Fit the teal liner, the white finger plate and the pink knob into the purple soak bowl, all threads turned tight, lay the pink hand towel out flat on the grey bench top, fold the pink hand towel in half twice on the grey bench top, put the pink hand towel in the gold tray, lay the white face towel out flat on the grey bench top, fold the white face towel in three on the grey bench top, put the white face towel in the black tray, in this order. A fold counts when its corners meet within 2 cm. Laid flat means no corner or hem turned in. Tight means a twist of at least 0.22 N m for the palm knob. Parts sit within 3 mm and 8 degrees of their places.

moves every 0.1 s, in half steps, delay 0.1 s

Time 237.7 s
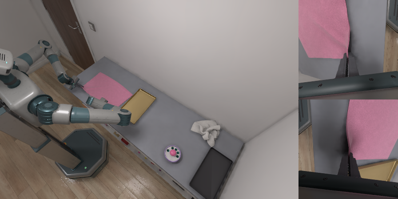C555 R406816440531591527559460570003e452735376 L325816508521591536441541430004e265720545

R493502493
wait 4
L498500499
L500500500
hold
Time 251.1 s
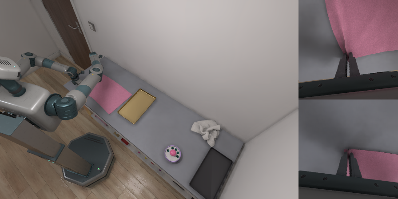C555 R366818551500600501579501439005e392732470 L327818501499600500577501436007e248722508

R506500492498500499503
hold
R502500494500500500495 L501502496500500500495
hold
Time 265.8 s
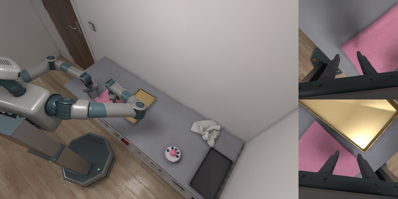C555 R424803450500600501486501401066e479728386 L370803468500600499594500534060e293728503

hold
hold
hold
R498498499
hold
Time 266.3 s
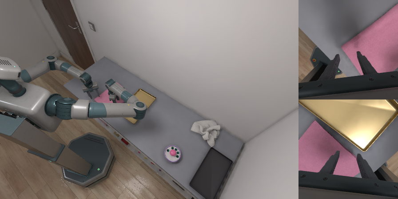C555 R424803450500600501486501401061e479728386 L370803468500600500594500534060e293728503

hold
R497498501 L497498501
R495498504 L496498502501498498500 B500500498
R493498510500498500500 L492498504 B499500496
R491498513500496500500 L490498508500496500500 B498500494
R489498516 L485498511500496500500 B497500492
R487496523500496500500 L483498515500496500500 B497500489
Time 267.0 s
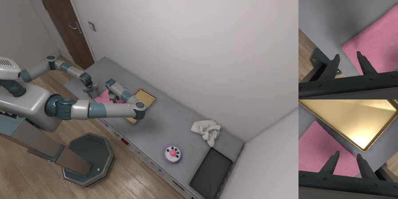C555 R424803450500600500486500401061e478729385 L370803468500600500594500534060e293728504

R483498527500494500500 L480498518500494500500 B497500487
R482498534500492500500 L479498520500494500500 B496500485
R479500537500492500500 L475500522500492500500 B496500484
R477498540500492500500 L471498524500492500500e470492511 B495500483
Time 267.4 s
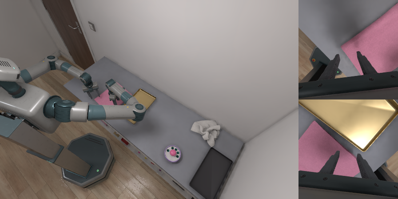C555 R424803450500600500486500401061e476731383 L371803468500600500594500534060e294728504

R476496545501492498500 L470498526500490500500 B495500481
R474496548501490498500 L467498530500490500500 B494500479
R472498551501490498500 L467498530500490500500 B494501478
R472498554500488500500 L464498534500490500500 B494501477
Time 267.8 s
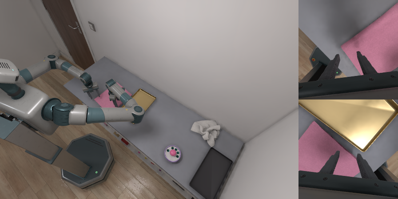C555 R424803449500600500485500401061e473734380 L370803468500600500594500534060e295726506

R470498554500488500500e480508564 L464498534500488500500 B494500477
R470498557500488500500 L463498535500488500500 B494500476
R470498557500490500500 L463498535502488501500 B494500475
R469496559500488500500 L463498535502488501500 B494500475
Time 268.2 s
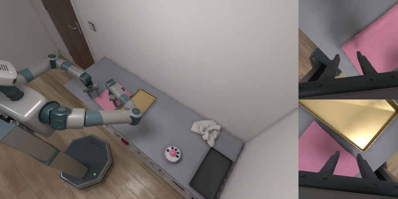C555 R424803450500600500486500401061e470736378 L371803468500600500594500534060e296726507

R467496558501488498500 L462498537500488500500 B493500476
R467496558501488498500 L463498535500488500500 B493500476
R468498556501488498500 L462498534500488500500 B494500476
R470498557502488501500 L463500533500490500500 B494500476
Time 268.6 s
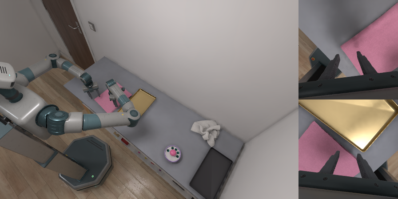C555 R424803449500600500486500401061e465737376 L371803468500600500594500534060e297725508

R474498555502490501500 L464500534500490500500e456492514 B494501477
R474498552500490500500 L466500532500490500500 B494501478
R471498548501490498500 L467498530500490500500 B495500480
R474498545501490498500 L470498530500490500500 B495500481
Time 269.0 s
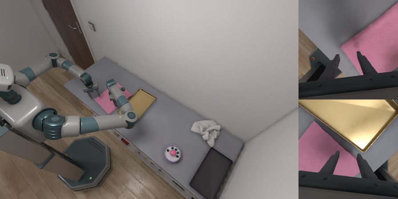C555 R424803450500600500486500401061e461738374 L371803468500600500594500534060e297724509

R479498541501492498500 L472498527500490500500 B495500482
R481498538500492500500 L474498523500492500500 B495500483
R482498534500494500500 L476498520500494500500 B496500486
R484498530500494500500 L480498518500494500500 B497500488
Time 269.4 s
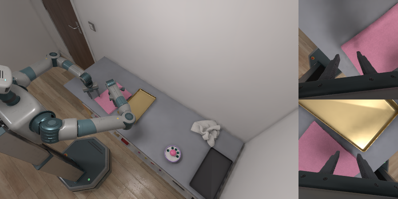C555 R424803450500600500486500401061e458738372 L370803468500600500594500534060e297724510

R486498527501496498500 L484498516 B497500490
R488498521501496498500 L486498513500496500500 B498500491
R491498513 L490498508 B498500493
R494496508502498501500 L492498504501498498500
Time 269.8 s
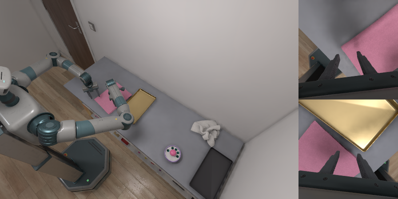C555 R424803450501600500485500401061e456738371 L370803468500600499594500534060e298724511

R497498505502498501500 B500500498
hold
hold
hold
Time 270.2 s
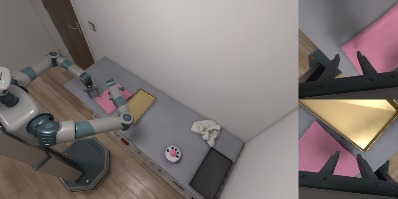C555 R424803450500600500486500401061e455738371 L370803468501600500594499534060e297724511

hold
R490498493501508498500 L498500499501494498500
R482500487504516498500 L497502501502488497500
R470502479507528497500 L495506504503480495500
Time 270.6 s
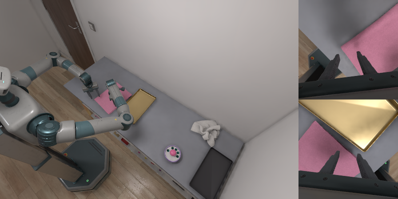C555 R423803450501600501484501401061e455739371 L370803468501600500594499535060e297724511

R465504473507536497500 L495508507505474493500
R460506470507540497500 L494510508505470493500
R458508469507542497500 L494510508506468492500
R458508469508542496500 L494510508506468492500
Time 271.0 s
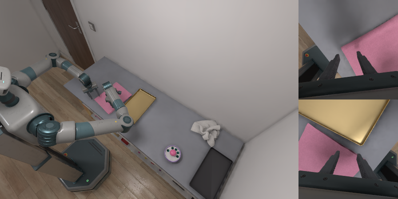C555 R417804446503600505463505407061e454744367 L370805470504600503587495550060e294727511

R458506469508542496500 L494510508506468492500
R458508466508542496500 L494510508506470492500
R457512468507540497500 L494514508505472493500
R463526469507532497500 L497524505503478495500e485532490
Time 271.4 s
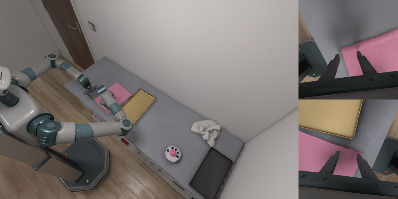C555 R410806440507599508441511420061e451751364 L369807471508599507575489565060e291730510

R471540475504522498500e474548482 L499534504502486497500e485548483
R479548481 L500540500e484560477
R485544487 L499536497501498498500e484562477
R491528492 L499522497
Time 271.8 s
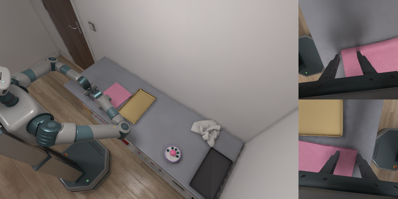C555 R405812436509599510431513429061e447758361 L369813472509599509569487571060e288739507

R496514495500500500500
hold
hold
R498498499
hold
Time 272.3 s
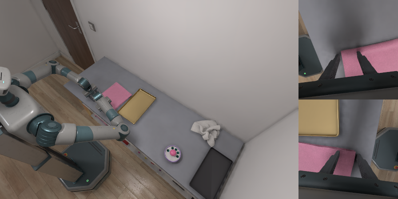C555 R405815436509599510431513429061e447759361 L369815472510599509569486571060e288742506

L499500497
hold
hold
L499498497
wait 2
R498506499500498500500 L499504497e497512493
R499512497500496500500 L498512499
R499518497500494500500 L498518499e491530484
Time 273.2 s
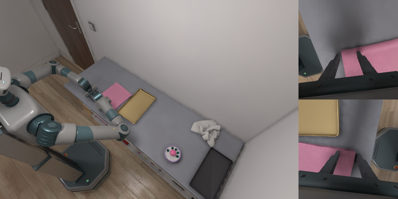C555 R405816436509599510432513428061e447759360 L369816472510599509569486571060e287743505

R499516497 L499516502
R499512497 L498512499e494524488
hold
hold
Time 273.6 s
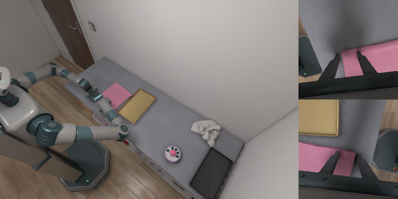C555 R405818436509599510433513427060e447759360 L369818472510599509569487571060e286747503

hold
R502504501501498498494 L501506503501500498494
R505504503502498497487 L504504505502500497488
R508502506504500498500 L509504508
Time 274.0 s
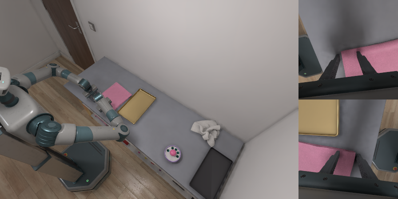C555 R405818436509599510434513426048e447759360 L369818472509599509569487571048e286747503

R509502508504500498493 L509504508503498495492
R510504510 L511504512
R509502508502500497493 L509504508505500496493
R509504508502500497500 L509504511
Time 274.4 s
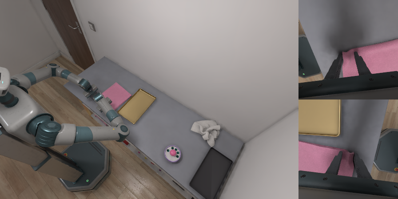C555 R406818437510599511434515426034e447759360 L370818473511599510569485571034e286747503

R507502507504500498500 L507504507
R505504506504500498500 L507504507502500497500
R505504503
R503504502
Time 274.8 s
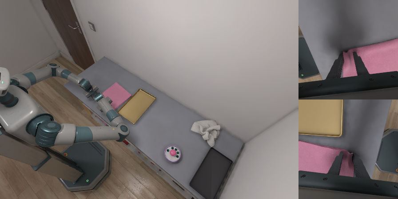C555 R407818438511599512434516427035e447759360 L371818474511599511569484571034e287747503

hold
hold
R507504505501500498492 L505504503502500497492
R508504506501500498490 L505504506502500497490
R510502510502500497490 L507504507502500497494
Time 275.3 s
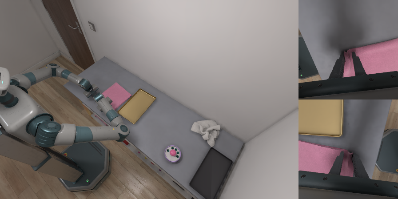C555 R408818439511599512434517427025e447759360 L371818474512599512569483570025e287747503

R507500507501500498490 L507500507501500498490
R505502506 L505500506
R505502503500500500497 L504500505500500500497
R503502502 L504502505
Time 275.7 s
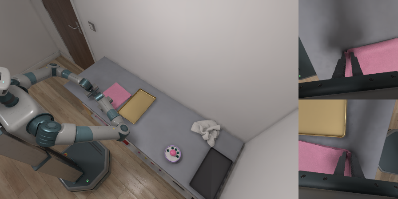C555 R409818440512598513434518427016e447759360 L373818476513598512569482570016e287747503

hold
hold
R500502500500500500492 L498502499500500500492
hold
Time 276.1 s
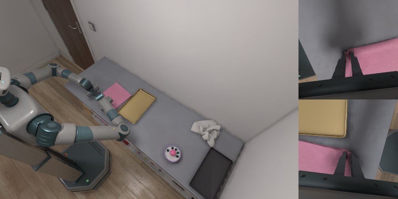C555 R409818440512598513434518427011e447758360 L373818476513598513569482570012e287747503

R500502500500500500494 L497506501499500502494
R500502500500502500494 L497506501499500502494
R500504500500502500495 L497506501499500502494
R500504500500500500495
